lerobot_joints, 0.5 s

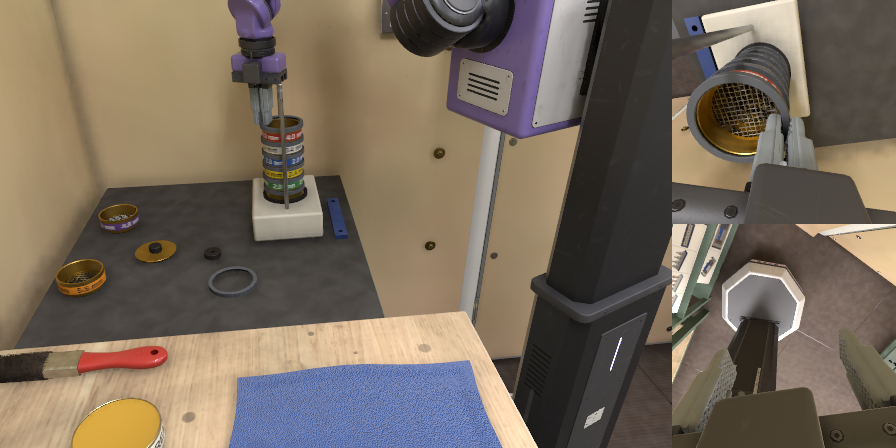R joints 154 31 56 136 -23 -74 77, 290 -80 1126, 0 0 -100, 34 -94 0, 94. L joints 147 -2 -21 115 33 -42 114, 437 363 1007, 0 0 -100, 67 75 0, 7. Torso joints 825. Base. Camera -528 729 1339, 76 -42 -49, -48 -88 -1
{"right_j1.pos": 154.5, "right_j2.pos": 30.9, "right_j3.pos": 56.0, "right_j4.pos": 136.0, "right_j5.pos": -23.2, "right_j6.pos": -73.8, "right_j7.pos": 76.9, "right_grip.pos": 100, "left_j1.pos": 147.3, "left_j2.pos": -2.1, "left_j3.pos": -21.1, "left_j4.pos": 115.3, "left_j5.pos": 33.3, "left_j6.pos": -42.2, "left_j7.pos": 114.0, "left_grip.pos": 8, "t1.pos": 824.9, "forward.pos": 0.0, "left.pos": 0.0, "turn_left.pos": 0.0}

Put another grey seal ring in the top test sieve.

{"right_j1.pos": 154.5, "right_j2.pos": 30.9, "right_j3.pos": 56.0, "right_j4.pos": 136.0, "right_j5.pos": -23.2, "right_j6.pos": -73.8, "right_j7.pos": 76.9, "right_grip.pos": 100, "left_j1.pos": 147.3, "left_j2.pos": -2.2, "left_j3.pos": -21.0, "left_j4.pos": 115.5, "left_j5.pos": 33.3, "left_j6.pos": -42.0, "left_j7.pos": 113.9, "left_grip.pos": 24, "t1.pos": 825.0, "forward.pos": 0.0, "left.pos": -0.1, "turn_left.pos": 0.0}
